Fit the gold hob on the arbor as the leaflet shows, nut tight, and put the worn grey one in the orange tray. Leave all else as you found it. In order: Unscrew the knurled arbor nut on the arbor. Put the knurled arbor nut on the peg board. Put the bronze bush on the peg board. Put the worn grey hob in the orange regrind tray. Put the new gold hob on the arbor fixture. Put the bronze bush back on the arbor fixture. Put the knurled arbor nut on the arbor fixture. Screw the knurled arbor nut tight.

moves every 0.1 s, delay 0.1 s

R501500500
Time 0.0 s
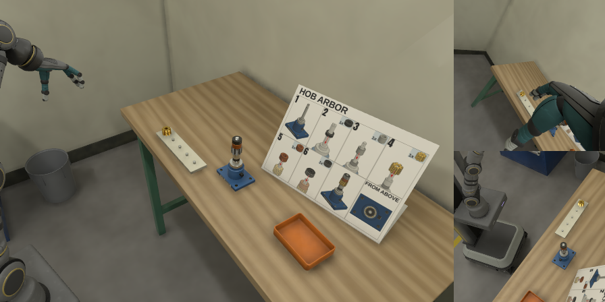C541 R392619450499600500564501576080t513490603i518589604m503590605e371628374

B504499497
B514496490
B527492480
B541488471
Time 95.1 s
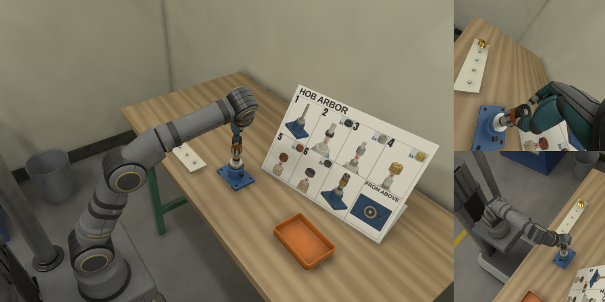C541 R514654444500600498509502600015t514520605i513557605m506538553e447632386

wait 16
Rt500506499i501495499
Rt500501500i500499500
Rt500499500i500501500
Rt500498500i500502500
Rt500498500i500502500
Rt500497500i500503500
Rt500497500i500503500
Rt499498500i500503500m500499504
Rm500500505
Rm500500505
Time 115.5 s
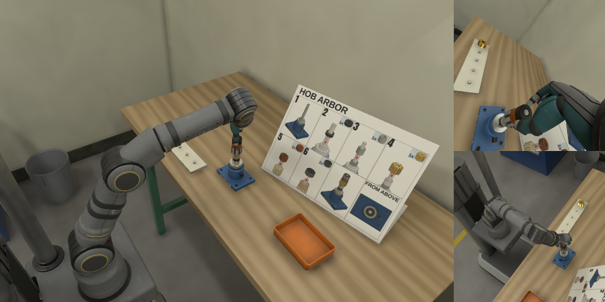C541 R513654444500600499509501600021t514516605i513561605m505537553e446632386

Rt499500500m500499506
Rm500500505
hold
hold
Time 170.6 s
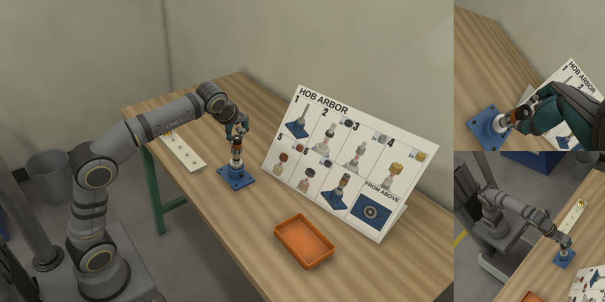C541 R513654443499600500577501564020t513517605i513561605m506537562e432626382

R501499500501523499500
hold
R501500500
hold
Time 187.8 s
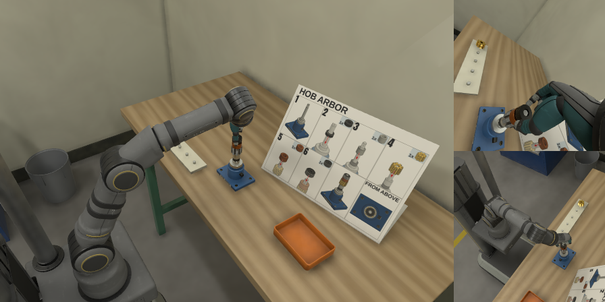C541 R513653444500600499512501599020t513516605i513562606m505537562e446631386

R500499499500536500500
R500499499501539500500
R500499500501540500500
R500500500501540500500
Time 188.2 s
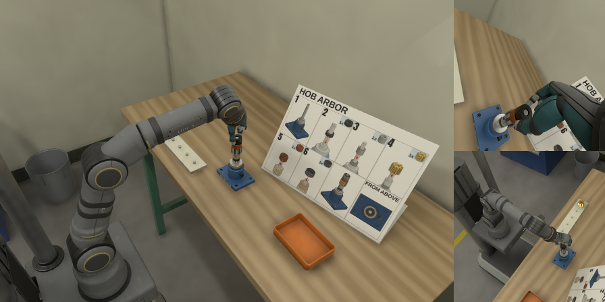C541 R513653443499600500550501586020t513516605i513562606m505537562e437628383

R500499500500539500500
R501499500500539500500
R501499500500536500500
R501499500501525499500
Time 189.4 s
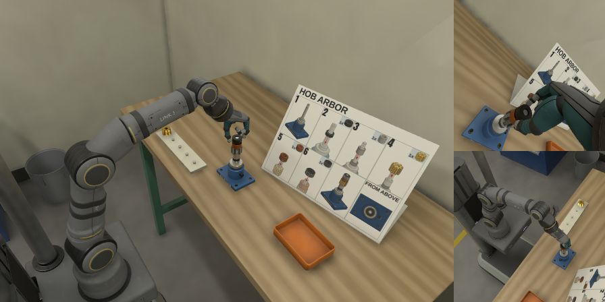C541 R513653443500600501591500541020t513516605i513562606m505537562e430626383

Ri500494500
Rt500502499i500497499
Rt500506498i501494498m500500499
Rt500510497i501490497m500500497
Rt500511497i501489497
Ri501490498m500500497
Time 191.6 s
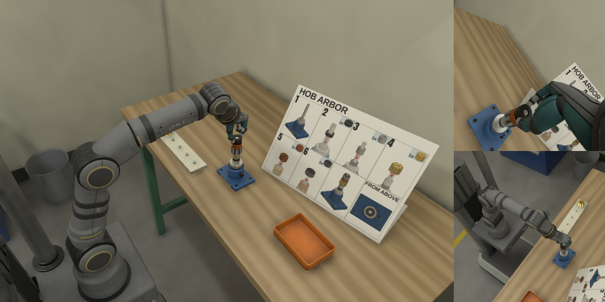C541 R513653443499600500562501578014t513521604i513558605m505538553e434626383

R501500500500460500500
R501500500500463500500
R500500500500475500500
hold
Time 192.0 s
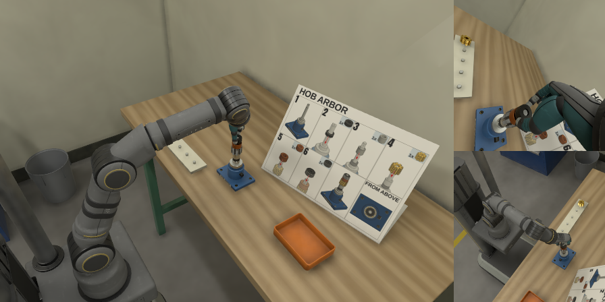C541 R513653444500600499521501598014t514521604i513558605m505538553e443630385

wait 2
R500500500500500500500
R500499500
hold
R501498500
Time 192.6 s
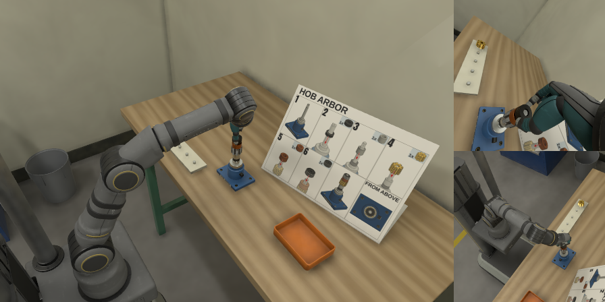C541 R513653444500600500510500599014t514520604i513557605m505538553e446631386

hold
R500498500
R500500500
hold
hold
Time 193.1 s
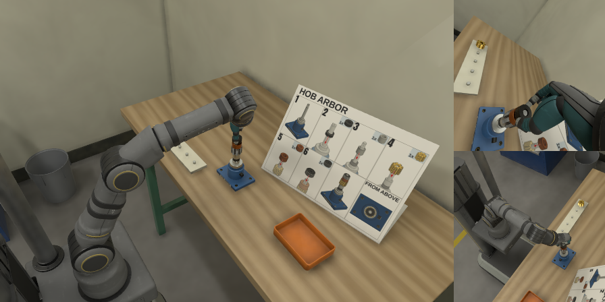C541 R513653444500600500510500599014t514520604i513557605m505538553e446631386

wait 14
Rt500507499i501494499
Rt500502500i500499500
Rt500499500i500501500
Rt500499500i500501500
Rt500498500i500502500
Rt500498500i500502500
Ri500502500
Ri500502500m500500501
Rm500499505
Rt499500500m500500505
Rm500500505
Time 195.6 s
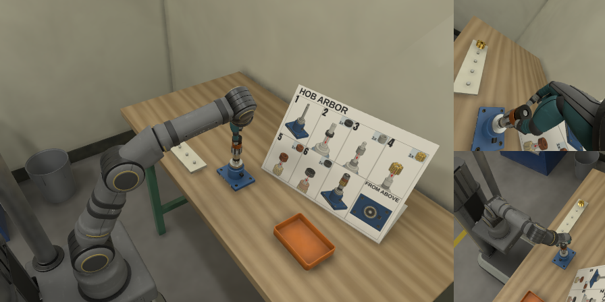C541 R513653444500600500510500599020t514517605i513562606m505537555e446631386

Rm500500505
hold
hold
Rt500505500i500495500
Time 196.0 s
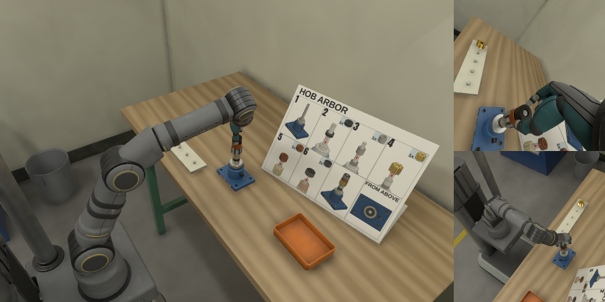C541 R513653444500600500510500599020t513517605i513562606m505537561e446631386

Rt500506500i500494500m500500501
Ri500494500
Rt500501500i500498500
Rt500505499i501494499
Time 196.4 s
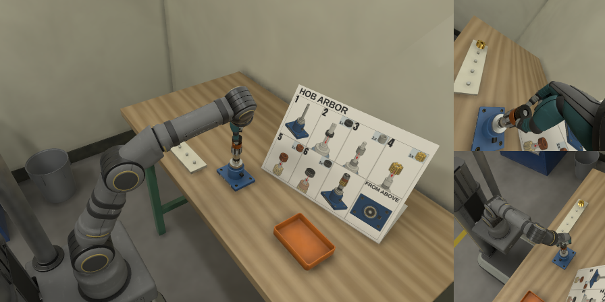C541 R513653444500600500510500599014t513520604i513557605m505537561e446631386

Rt500509497i501490497m500500497
Rt500511497i501489497
Rt500512497i501489497
Rt501511498m500500497
hold
Rm500500497
hold
Rm500500497
hold
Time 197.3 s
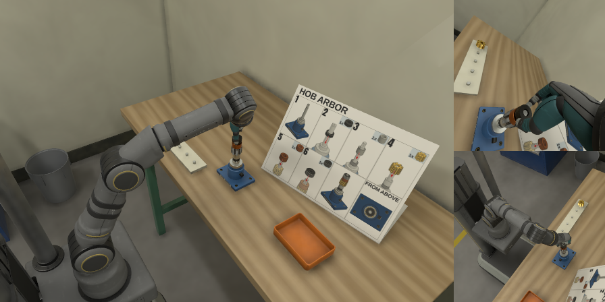C541 R513653444500600500510500599014t513520605i512557605m506537556e446631386

hold
Rm500501498
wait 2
Rt500507499i501493499
Rt500502500i500498500
Rt500499500i500501500m500500501
Rt500499500i500501500
Rt500498500i500502500
Rt500498500i500502500
Rt500497500i500503500
Rt500498500m500499502
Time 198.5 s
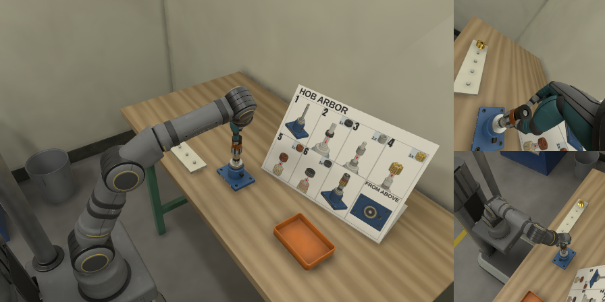C541 R513653444500600500510500599020t513517605i512561606m506538554e446631386

Rt500499500m500499504
Rm500500505
Rt500501500m500500505
Rm500500504
Rm500500502
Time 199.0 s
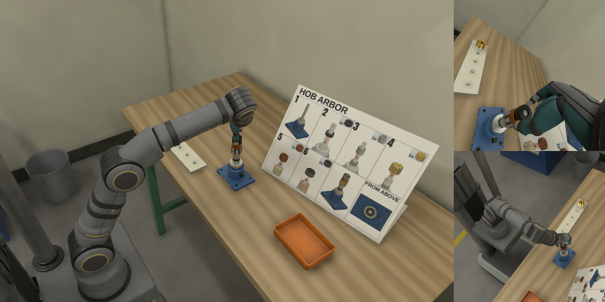C541 R513653444500600500510500599021t513516605i512562606m506537559e446631386

Rm500500502
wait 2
R500500500500504500500
R500500500500515500500
R500500500500528500500
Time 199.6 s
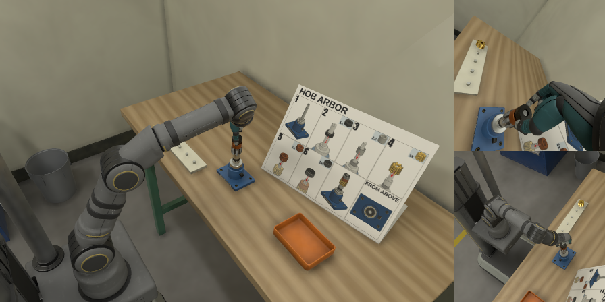C541 R513653444500600500511500599020t513517605i512562606m506537562e446631386

R500499500500536500500
R501499499501539500500
R501499499501540500500
R500499499501540500500
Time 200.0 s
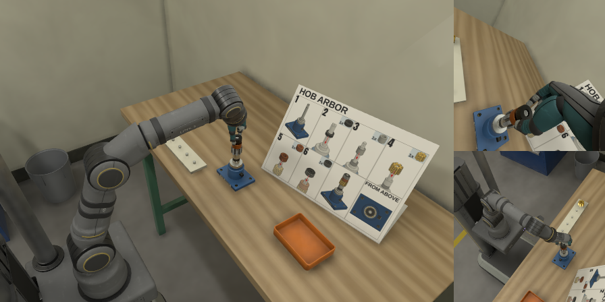C541 R513653444499600500545501589020t513517605i512562606m506537562e437628383

R500499500500540500500
R500500500500540500500
R501500500500536500500
R500499501500524500500
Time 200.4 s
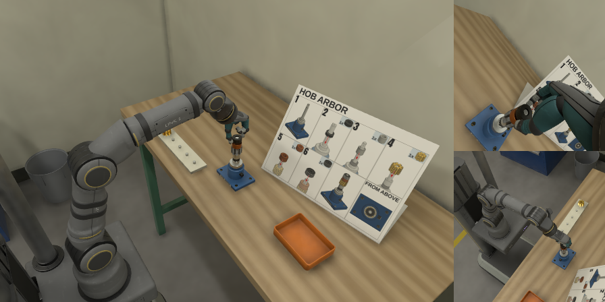C541 R513653443499600500581501559020t513517605i512562606m506537562e431626382

R501499501500512500500
hold
hold
hold
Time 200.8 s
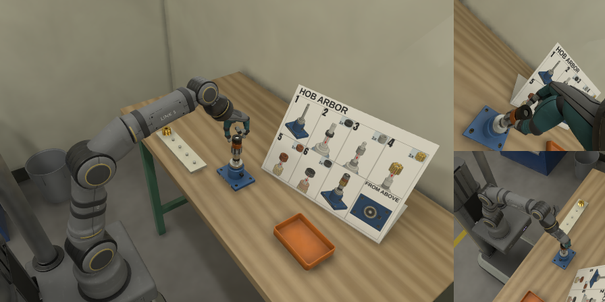C541 R513653444499600501591500541020t513517605i512562606m506537562e430626383

R500500499
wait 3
Rt500502500i501497500
Rt500506500i501493500
hold
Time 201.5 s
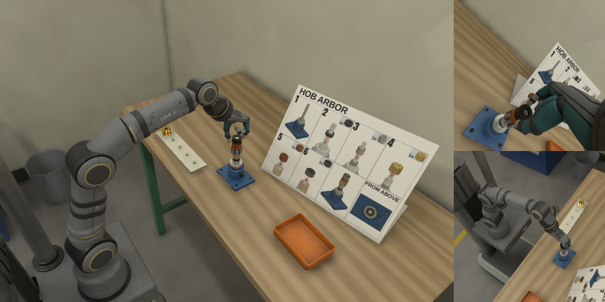C541 R513653443499600501591500541019t513518605i513561606m506537562e430626383

Rt500506500i500498500
Rt500503499i500495499
Rt500507498i501491498m500500499
Rt500510497i501487497m500500497
hold
Rm500500497
Ri502488497m500500497
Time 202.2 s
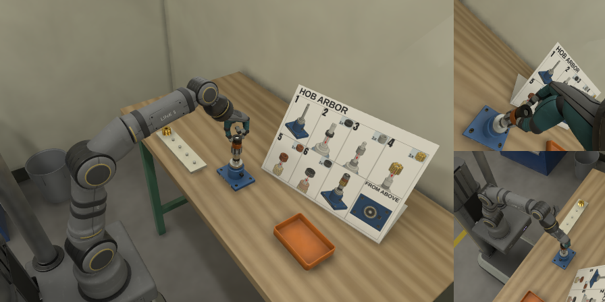C541 R513653443499600501591500541014t513521604i512558606m506537559e430626383

Rt501510498
hold
Rm500500497
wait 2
Rm500500498
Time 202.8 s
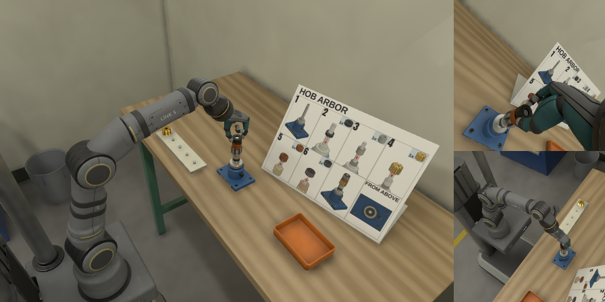C541 R513653443499600501591500541014t513521605i513558606m506537554e430626383

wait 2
R500499500500498500500
R500499500500492500500
R501499500500486500500
R500500500500482500500
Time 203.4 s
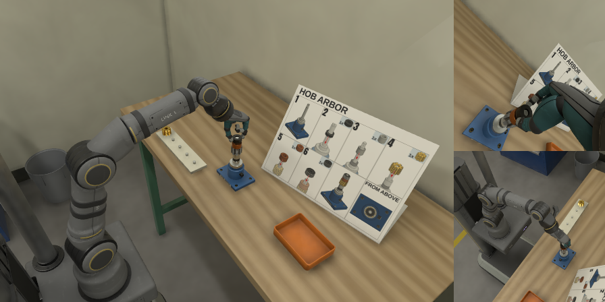C541 R513653443499600500589500545014t513521605i513558606m506537553e430626383

R500500500500480500500
R500500499500480500500
R501499499500480500500
R501499499500480500500
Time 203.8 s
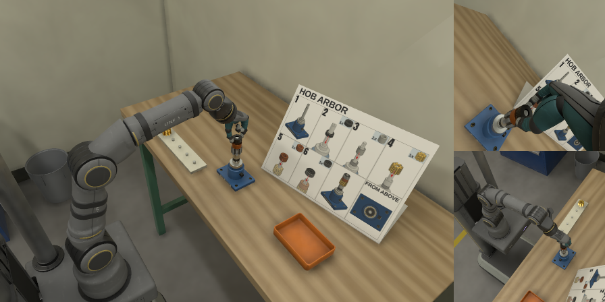C541 R513653444499600500577500564014t513521605i512558606m506537553e431626382

R501499500500480500500
R500500500500480500500
R500500500500480500500
R500500500500480500500
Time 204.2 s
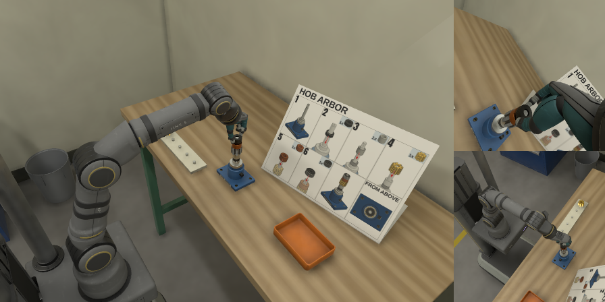C541 R513653444500600500560500580014t514521605i513558606m506537553e433626383

R501499500500480500500
R501499500500481500500
R501500499500481500500
R500500500500480500500
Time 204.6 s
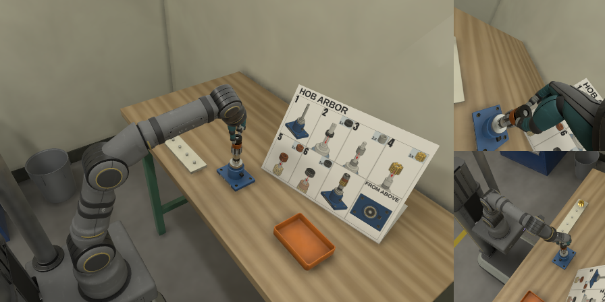C541 R513653444500600499540501592014t514520605i513557606m506537553e437628384

R500500500500480500500
R500500500500480500500
R501499500500482500500t499511497m500501499
hold
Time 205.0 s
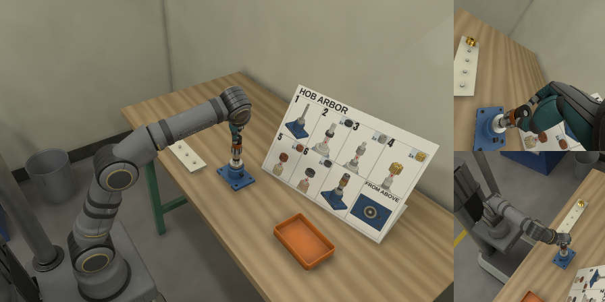C541 R513653444500600499518501598014t514520605i513557606m506537553e443630385

R501500500500494500500
hold
hold
hold
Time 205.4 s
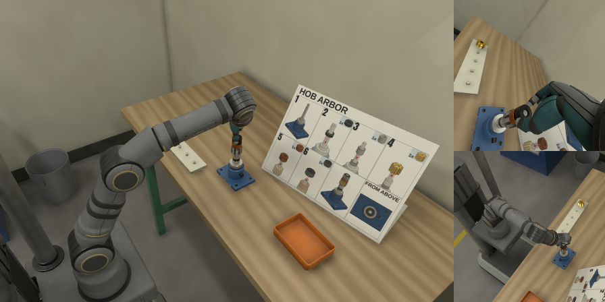C541 R513653444501600499510501599017t514518605i513558606m506538552e446631386

Rt499507499i501493499
Rt500502500i500498500
Rt500499500i500501500
Rt500499500i500501500
Rt500498500i500502500
Rt500498500i500503500
Rt500497500i500503500
Ri500503500m500500502
Rt499500500m500499505
hold
Rm500500505
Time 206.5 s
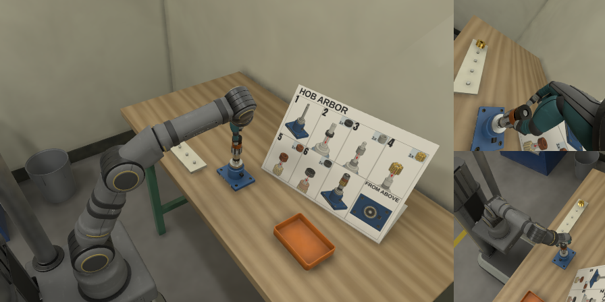C541 R513653444500600499510501599021t513516605i512562606m506537555e446631386

Rm500500505
hold
Rm499499503
hold
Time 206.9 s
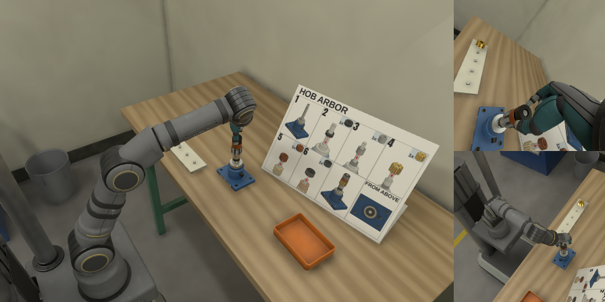C541 R513653444500600499510501599020t513516605i513563606m505537561e446631386

Rm500500501
hold
R500500500500504500500
R500500500500515500500
R500500500500528500500
R500499499500536500500
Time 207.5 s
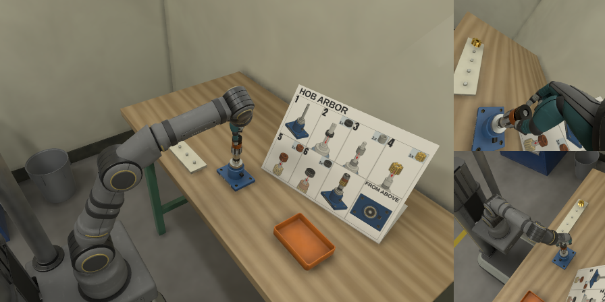C541 R513653444500600499519501598021t513516605i513563606m506537562e444631385

R500499499500539500500
R500499499501540500500
R500499500501540500500
R500499500501540500500
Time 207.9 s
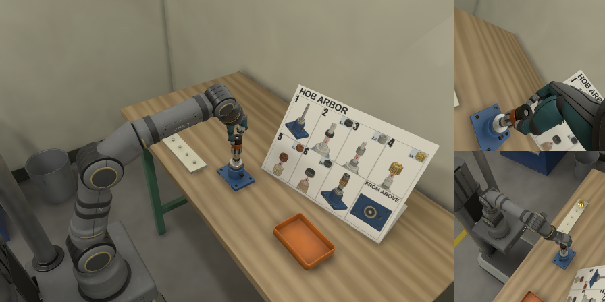C541 R513653443499600500560501580021t513516605i513563606m506537562e435627383

R501499500500539500500
R501500500500536500500
R501499500500524500500
hold
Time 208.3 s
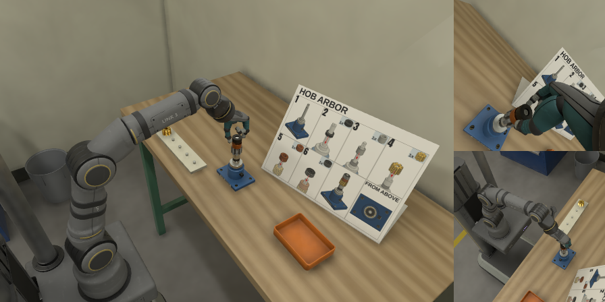C541 R513653443499600500589501547021t513516605i513563606m506537562e430626383

hold
R501500500500501500500
hold
hold
R500500500
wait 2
Rt500505500i500493500
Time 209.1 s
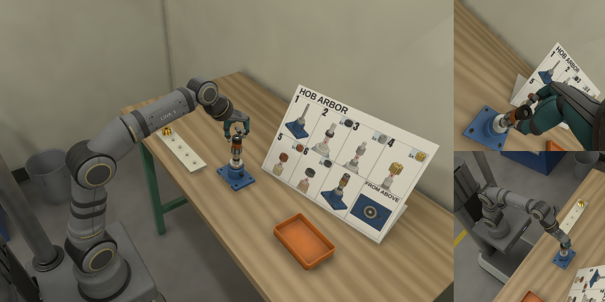C541 R513653444499600500591500541021t513516605i513563606m506537562e430626383

Rt500506500
Ri500492499
Rt499501500i500495499
Rt500505499i501491498
Rt501509497i502488497m500500497
Rt501511497i502487497
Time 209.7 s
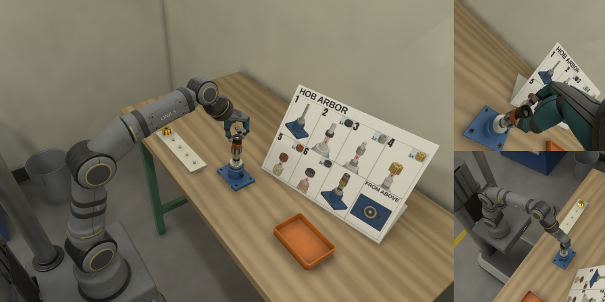C541 R513653444499600500591501541014t513521605i513558606m506537561e430626383

hold
Rm500500497
hold
Rm500500497
hold
Rm500500497
hold
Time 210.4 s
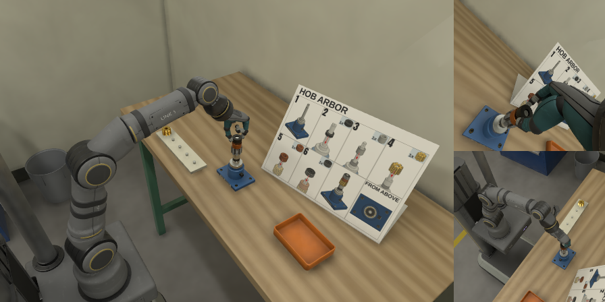C541 R513653444499600500591500541014t513521604i513558606m506537555e430626383

hold
R500500500500496500500m500501498
R500500499500484500500
R500500499500472500500
R501499499500464500500t500508498i501488497
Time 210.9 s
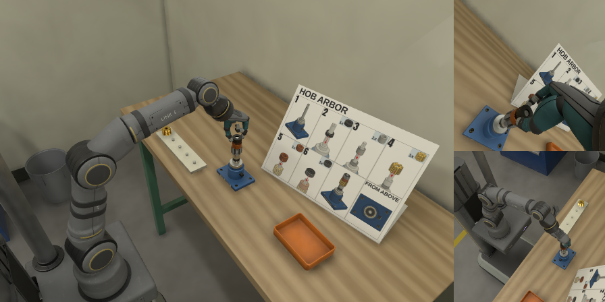C541 R513653444499600500589500545014t513521604i513558606m506538553e430626383

R501499500500461500500t500509498
R501499500500460499500t499509498i502487497
R501499500500460499500t499510498i502488497
R501500499500460499500
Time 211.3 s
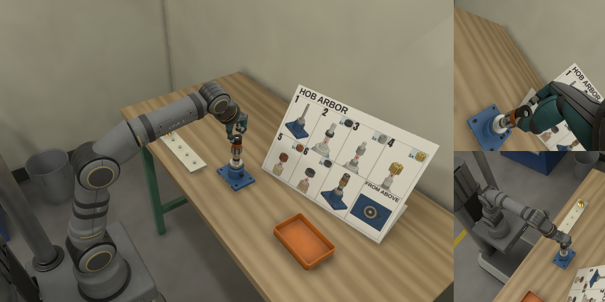C541 R513653444500600500562501578014t514520604i512557606m506538553e434626383

R501500499500460500500
R501500499500463500500
R501500499500475500500
hold
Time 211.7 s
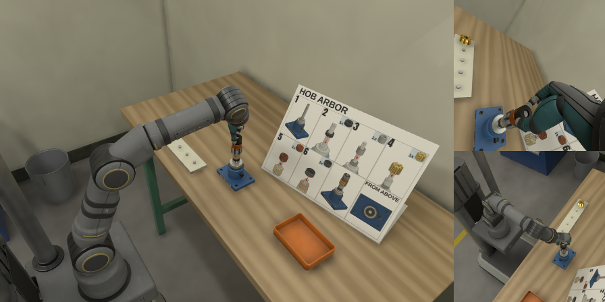C541 R513653444501600499521500598014t514520605i512556606m506538553e442630385

R501500500
hold
Rt497511497
hold
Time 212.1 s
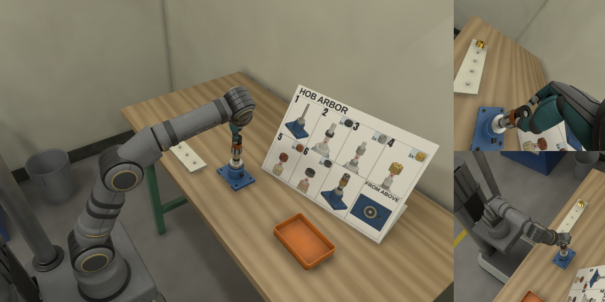C541 R513653444501600500510500599014t515520605i513556606m506538553e445631386

R501499499
hold
hold
hold
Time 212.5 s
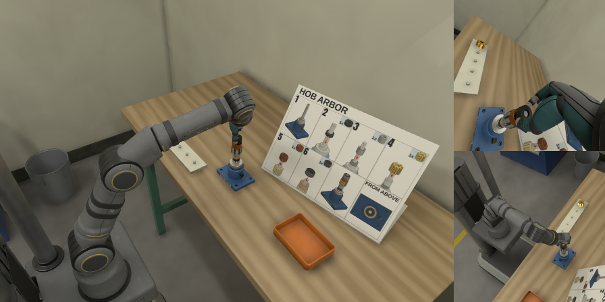C541 R513653444501600500510500599014t514520604i513557606m506538553e445631386

R501498499
hold
R501498500
R501500500
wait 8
Rt500511498
hold
R500500499
hold
hold
Rt499507498i501491498
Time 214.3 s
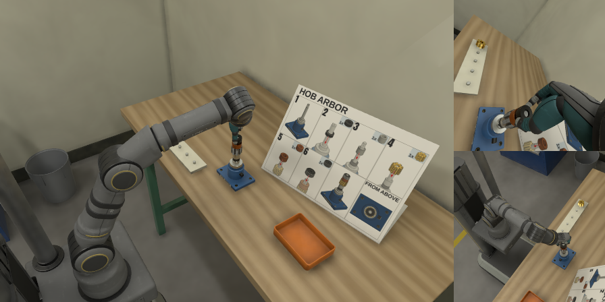C541 R513653444501600499511500599015t514520605i512557606m506538553e445631385

Rt499505499i501494499m500500502
Rm500499503
hold
Rm500499502
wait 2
Rt499503499i500497499
Rt500500499i500499500
Rt500499500i500501500
Rt500498500i500502500
Rt500498501i500502500
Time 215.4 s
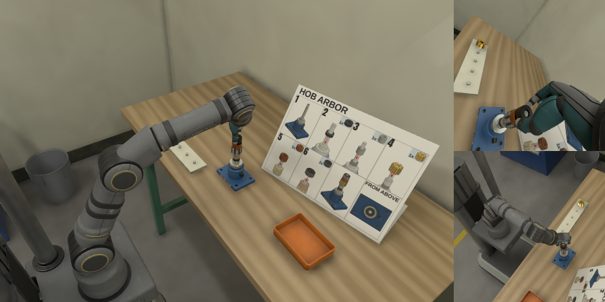C541 R513653444501600499511500599017t514518604i512559606m506536556e445631385

Rt500497500i500503500m500500499
Ri500504500m500500501
Rt499499500m500500503
Rt499500500i500501499m500500505
Rm500500505
hold
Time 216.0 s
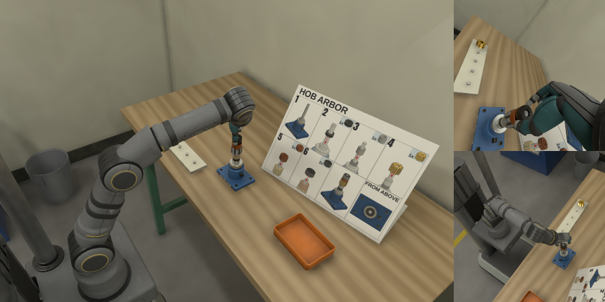C541 R513653444501600499511500599021t513516605i512563606m506536558e445631385

hold
hold
Ri500499500
R500499500
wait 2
R501499500
R501499500500502500500
R501500500500513500500
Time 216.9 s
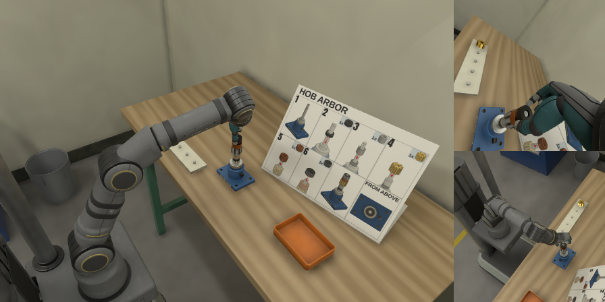C541 R513653444501600499511500599020t513516605i513562605m506536562e445631385

R501500500500526500500
R500500499500535500500
R500499499500539500500
R500499499501539500500
